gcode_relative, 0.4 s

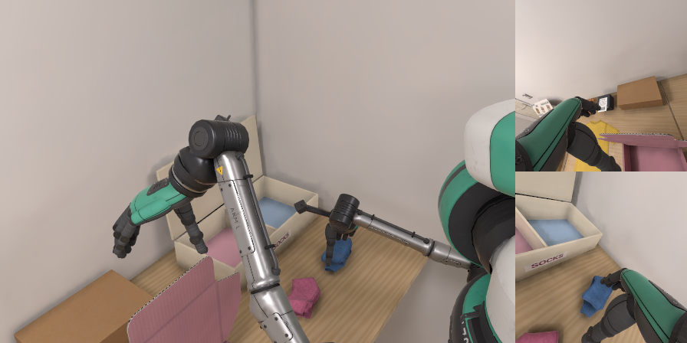R 283 -555 78, 10 -1 -99, -13 -99 0, 95, tips 15 -9 124, 21 100 126, 4 102 125, -13 103 122, -28 101 104. L 548 -95 430, 0 0 -100, -100 0 0, 96, tips 15 12 123, 21 -106 124, 4 -106 125, -13 -107 122, -28 -104 102. Base. Camera 300 486 913, 14 -85 -50, -99 -15 -3

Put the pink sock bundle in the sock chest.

T1 G91 G1 X16.5 Y29.7 Z25.4 A-0.6 B1.1 C19.9 S95.0
